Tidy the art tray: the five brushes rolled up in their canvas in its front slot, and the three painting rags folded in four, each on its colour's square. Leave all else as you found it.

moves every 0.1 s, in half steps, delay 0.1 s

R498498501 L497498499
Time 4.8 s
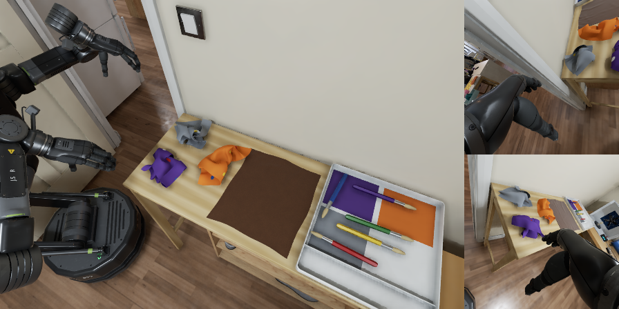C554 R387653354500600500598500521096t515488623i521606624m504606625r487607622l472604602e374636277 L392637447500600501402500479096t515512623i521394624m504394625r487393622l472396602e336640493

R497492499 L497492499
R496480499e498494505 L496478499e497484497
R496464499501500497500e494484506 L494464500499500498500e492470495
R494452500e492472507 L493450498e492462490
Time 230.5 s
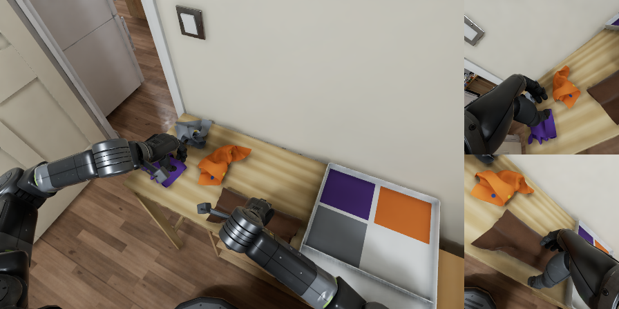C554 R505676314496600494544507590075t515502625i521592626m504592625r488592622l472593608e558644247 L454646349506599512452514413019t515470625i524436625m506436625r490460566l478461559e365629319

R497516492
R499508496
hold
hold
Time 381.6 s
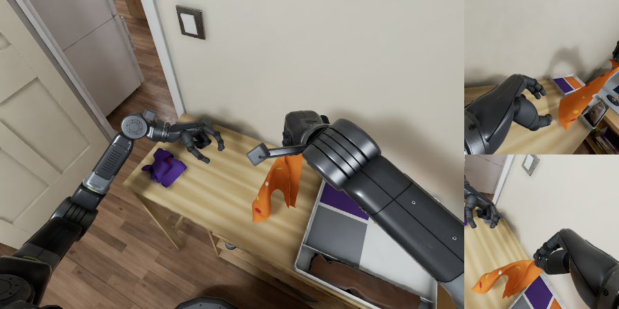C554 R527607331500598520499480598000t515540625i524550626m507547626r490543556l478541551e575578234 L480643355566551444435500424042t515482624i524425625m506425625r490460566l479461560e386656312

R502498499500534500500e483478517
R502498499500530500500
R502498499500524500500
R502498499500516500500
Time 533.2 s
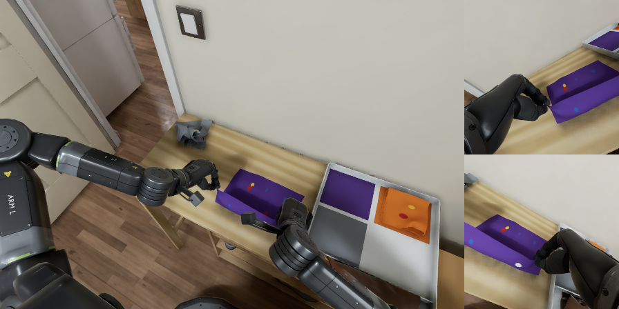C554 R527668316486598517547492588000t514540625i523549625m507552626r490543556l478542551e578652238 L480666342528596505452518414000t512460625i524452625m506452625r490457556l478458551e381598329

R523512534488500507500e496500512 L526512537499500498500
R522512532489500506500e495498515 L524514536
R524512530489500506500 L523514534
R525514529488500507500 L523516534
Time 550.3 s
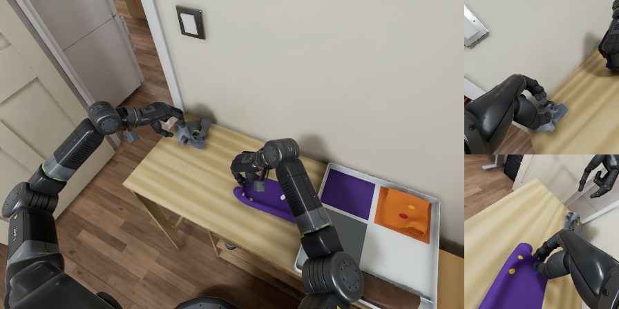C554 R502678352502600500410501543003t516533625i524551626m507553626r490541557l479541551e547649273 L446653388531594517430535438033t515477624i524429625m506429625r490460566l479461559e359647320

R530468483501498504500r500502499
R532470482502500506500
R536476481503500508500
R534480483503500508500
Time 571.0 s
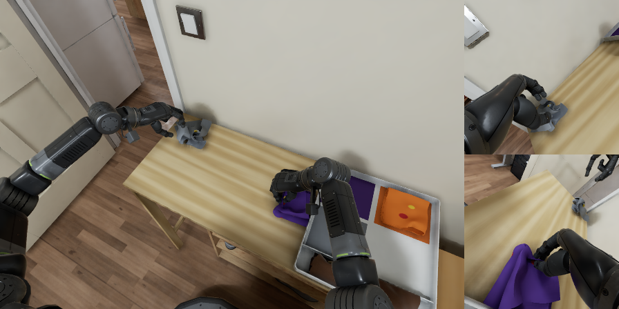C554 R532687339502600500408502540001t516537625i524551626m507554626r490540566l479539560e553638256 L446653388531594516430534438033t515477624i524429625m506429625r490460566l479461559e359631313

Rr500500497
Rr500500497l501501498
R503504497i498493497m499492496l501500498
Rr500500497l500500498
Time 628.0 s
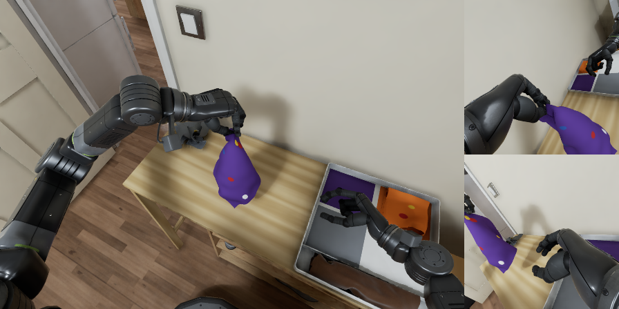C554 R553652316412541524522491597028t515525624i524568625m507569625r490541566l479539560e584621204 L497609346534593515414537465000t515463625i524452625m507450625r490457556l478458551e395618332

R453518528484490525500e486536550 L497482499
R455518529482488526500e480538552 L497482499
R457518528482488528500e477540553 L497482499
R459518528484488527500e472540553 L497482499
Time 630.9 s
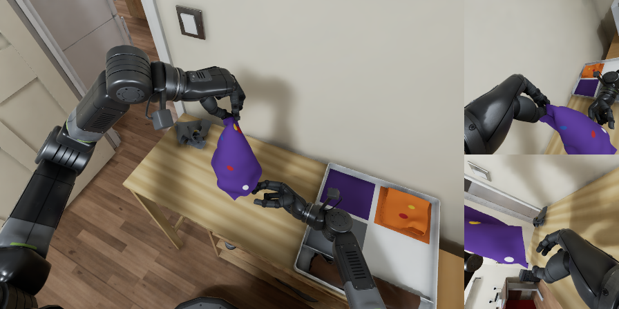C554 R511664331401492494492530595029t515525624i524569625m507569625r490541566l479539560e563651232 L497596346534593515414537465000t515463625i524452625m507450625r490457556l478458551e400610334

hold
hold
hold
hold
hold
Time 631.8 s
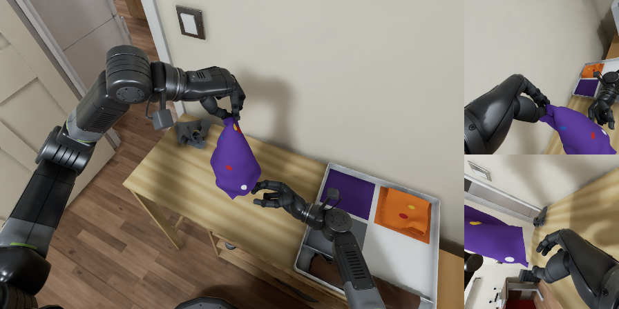C554 R510664331401492494492530595029t515525624i524569625m507569625r490541566l479539560e563651232 L497596346534593515414537465000t515463625i524452625m507450625r490457556l478458551e400610334

R475494501
R475494501
R475492501
R475492501
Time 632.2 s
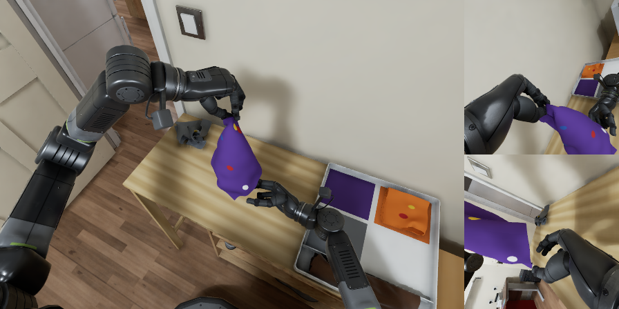C554 R505663331401492494492530595029t515525624i524569625m507569625r490541566l479539560e562652233 L497596346534593515414537465000t515463625i524452625m507450625r490457556l478458551e400610334

R472492499
R474488499499500498500
R478484497
R482484498
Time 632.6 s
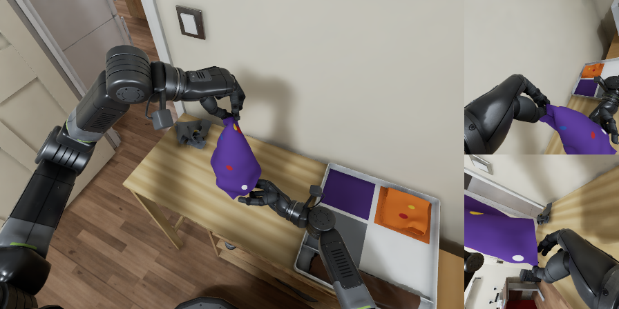C554 R500661331400492494492531595029t515525624i524569625m507569625r490541566l479539560e561652234 L497596346534593515414537465000t515463625i524452625m507450625r490457556l478458551e400610334

R482486496
R486488497
R490494497
R495496498
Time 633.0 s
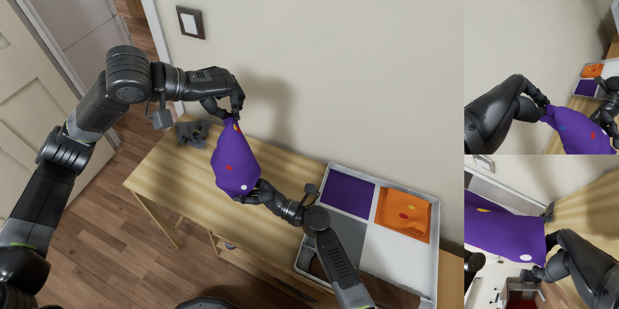C554 R497659331400492494492531595029t515525624i524569625m507569625r490541566l479539560e562651234 L497596346534593515414537465000t515463625i524452625m507450625r490457556l478458551e400610334

hold
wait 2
R499496498t500503500i500498500m500497500
Rt500506500i500496500m500495500
R499496498i500496500m500495500
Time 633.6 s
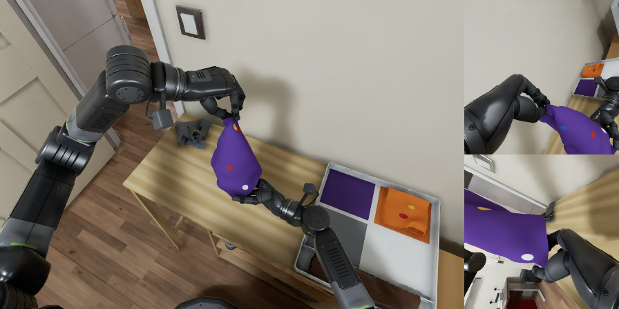C554 R496658331400492494492531595027t515526624i524568625m507568625r490541566l479539560e562651234 L497596346534593515414537465000t515463625i524452625m507450625r490457556l478458551e400610334

Rt500505500i500496500m500495500
Rt500504500i500496500m500495500
Rt500504500i500496500m500495500
R499496498501500502500t500504500i500496500m500495500
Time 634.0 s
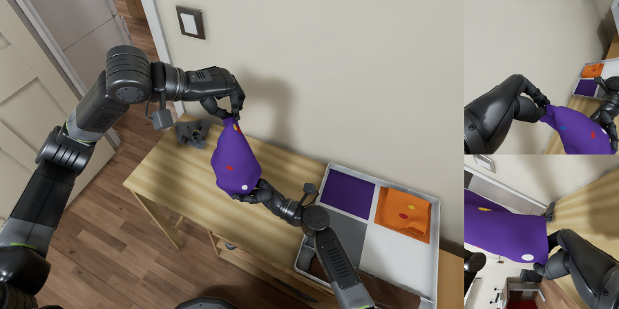C554 R496658331400492494492531595015t515532624i524562625m507561625r490541566l479539560e562651234 L497596346534593515414537465000t515463625i524452625m507450625r490457556l478458551e400610334

R497496499t500504500i500495500m500495500
Rt500505500i500495500m500495500
Rt499505500i500495500m500495500
Rt499505500i500495500m500495500
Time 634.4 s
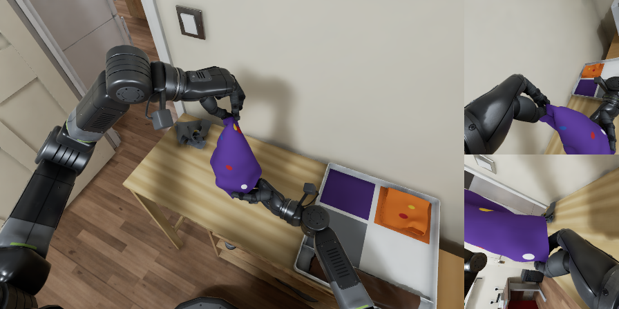C554 R496658331401492494492531595004t516537625i524557625m507555625r490541566l479539560e562652234 L497596346534593515414537465000t515463625i524452625m507450625r490457556l478458551e400610334

Rt500505500i500495500m500494500
Rt500506500i500495500m500494500
Rt500507499i500495499
Rt500507499i499494499
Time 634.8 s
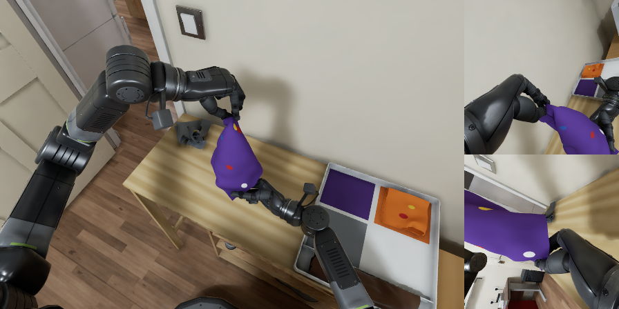C554 R496658331401492494492531595000t515539626i524552626m507551627r490541566l479539560e562652234 L497596346534593515414537465000t515463625i524452625m507450625r490457556l478458551e400610334

Rt501509497i498496499m499493497l500500499
Rt501515495i497494498m498491495r500500497l501500497
Rt502520493i497492497m498489494
Rr500500497
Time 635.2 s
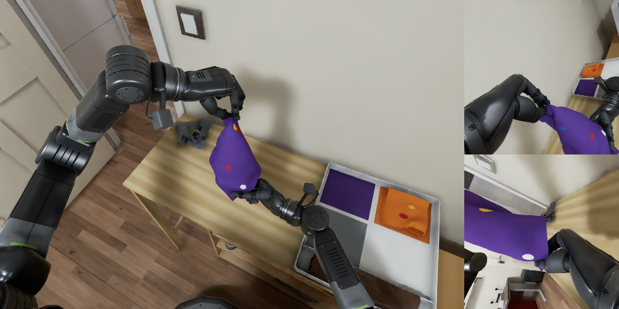C554 R496658331401492494492531595000t514540626i523551626m506550627r490541564l479539558e562652234 L497596346534593515414537465000t515463625i524452625m507450625r490457556l478458551e400610334

Rr500500497l501500497
hold
Rr500500497
Rr500500497l500500498
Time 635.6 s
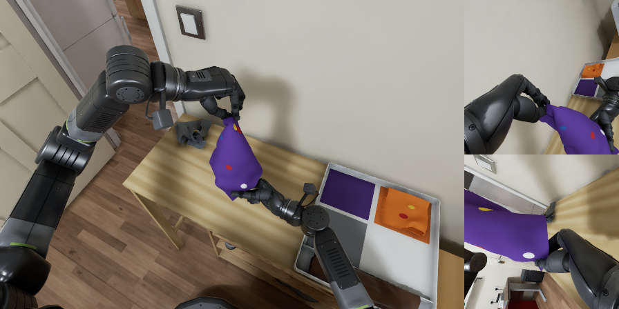C554 R496658331401492494492531595000t514541626i524551626m506549626r490540561l479539555e562652234 L497596346534593515414537465000t515463625i524452625m507450625r490457556l478458551e400610334

Rl500500498
Rr500501497l500501498
hold
Rl500501499
Rr499501499l500501499
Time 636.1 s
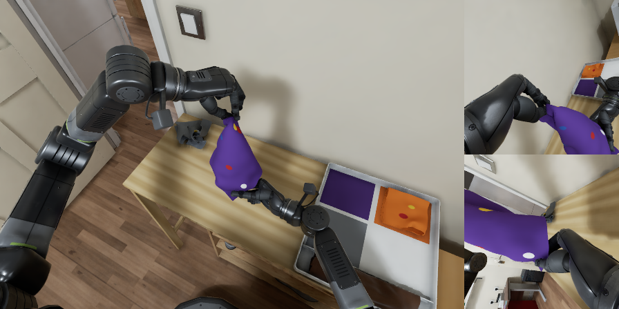C554 R496658331401492494492531595000t514541626i524551626m506549626r490541557l479540552e562652234 L497596346534593515414537465000t515463625i524452625m507450625r490457556l478458551e400610334

hold
Rr500501499l500501499
Rr500501499
hold
R505494496501500497500 L497500499
R518486491505502492500r500501500 L492504501497500499500
R533476484509504484500e532468482 L483510506493500498500
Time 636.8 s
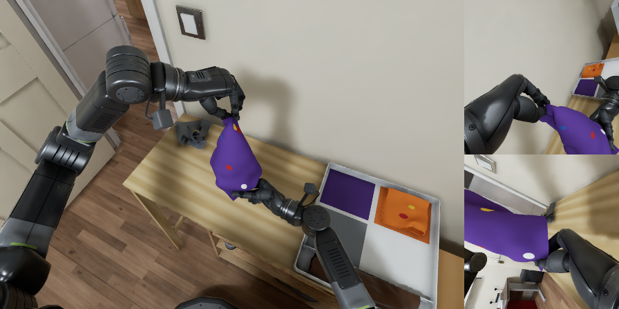C554 R497657331400493494493530595000t514541626i524551626m506549626r490542556l478541551e562651234 L497596346534593514414537465000t515463625i524452625m507450625r490457556l478458551e400610334

R544464480511504477500 L478516510490500497500
R554458478513504472500 L474520511489498498500
R556460478515506471500 L472524512489498498500
R555460480513506472500 L471522515488498496500
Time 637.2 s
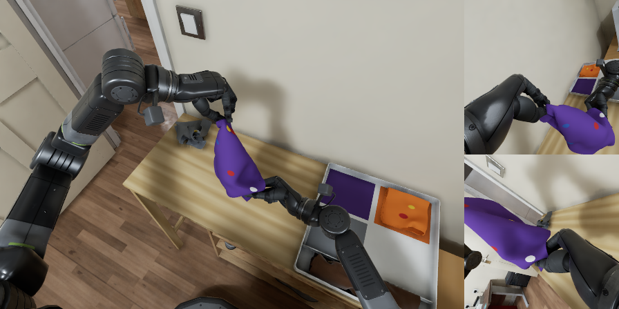C554 R507651327401511498501522598000t514541626i524551626m506548626r490543556l478541551e570643229 L492600348536593508415536462000t515463625i524452625m507450625r490457556l478458551e395614333

R547458483511506473500 L473522514488500496500
R540458488511508473500 L474522511489500498500
R529458492509512471500 L478526510486498497500
R521460494504514471500 L482528509483496495500
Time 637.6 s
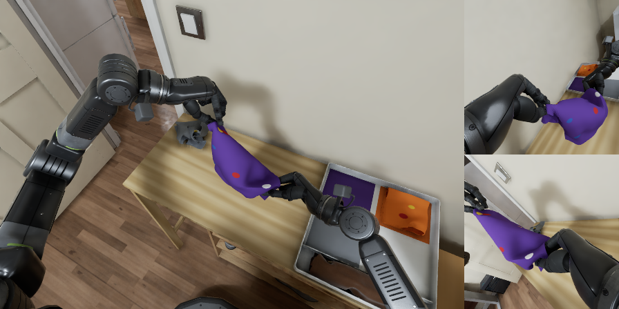C554 R517643325405531506510512599000t514541626i524551626m505548626r490543556l478541551e578633222 L487606351538592500416535458000t515463625i524452625m507450625r490457556l478458551e389618331

R519460495504514471500e524430489 L484532508483496495500
R518462498505514473500 L488534507484498497500
R516462496505514473500 L488534507483498495500
R514462497504514471500 L488532507485496495500
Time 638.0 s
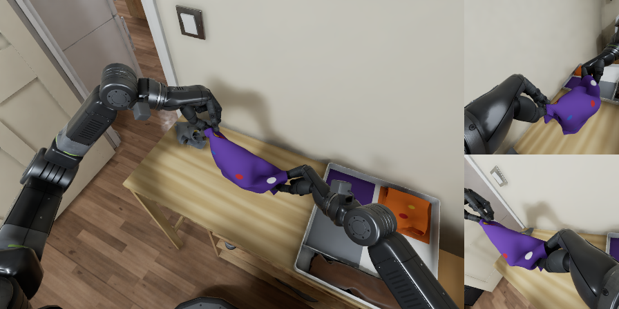C554 R522636325415550517523505597000t515541626i524551626m505548626r490543556l478541551e583619219 L484613353541590489418532452000t515463625i524452625m507450625r490457556l478458551e384623329

R516462496504514471500 L488534507483496495500
R516462496505514473500 L487534505483496495500
R518462496505514473500 L487532505483496495500
R516462498504514471500 L489532504485496495500
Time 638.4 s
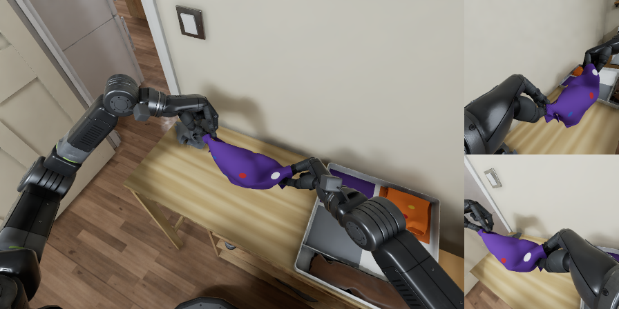C554 R526629325430566528533496594000t515541626i524551626m505548626r490543556l478541551e585609217 L481621354545587479421529446000t515463625i524452625m507450625r490457556l478458551e380628326

R513464500504514471500 L495530504485496495500e483514489
R506464500501516472500 L500530500485498493500
R499466503497520475500 L505530496485498493500
R494466506494522479500 L509528495485496493500
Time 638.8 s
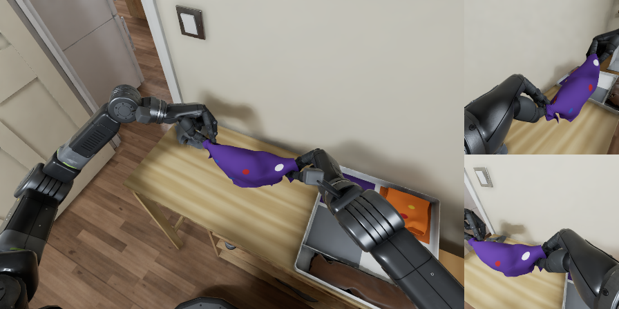C554 R529622325449578536542486590000t515541626i524551626m505548626r490543556l478541551e584603219 L481627354550581470423526441000t514463625i524452625m507450625r490457556l478458551e377632324

R493466509494522479500 L511526494484496491500
R490466508494522477500e480452550 L512524491486498490500
R490468508492522477500 L512522491487498492500
R492466507492524477500 L512522493487496492500
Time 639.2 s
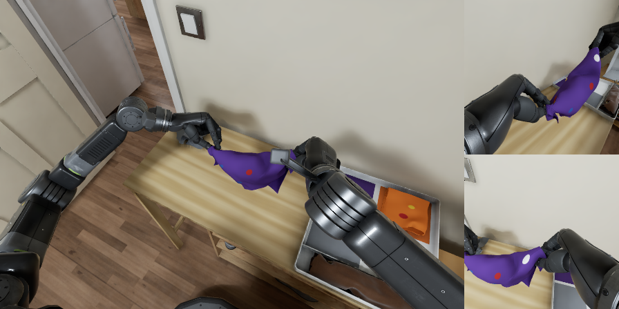C554 R528615328469587539554482582000t515541626i524551626m505548626r490543556l478541551e581595227 L484633353556574463426524437000t514463625i524453625m507450625r490457556l478458551e377637321

R493468509492524477500 L511524494484496491500
R493470509493522479500 L512526491484496491500
R493470509494522479500 L513526489486496490500
R495468508494522479500 L513524489487498492500
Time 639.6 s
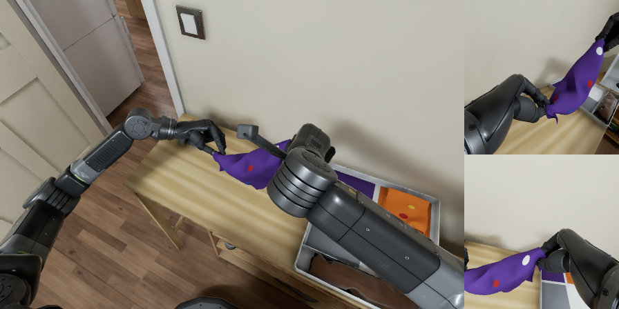C554 R528609330490592538564477573000t515541626i524551626m505547626r490543556l478541551e575585238 L487639352562566456430521432000t514463625i524453625m507450625r490457556l478458551e378642319

R494472506493520479500 L512522491487498494500
R493476505494518483500 L511518494489498493500
R494482502495514487500 L509514495492498495500
R498486501497508491500 L507508495495498498500
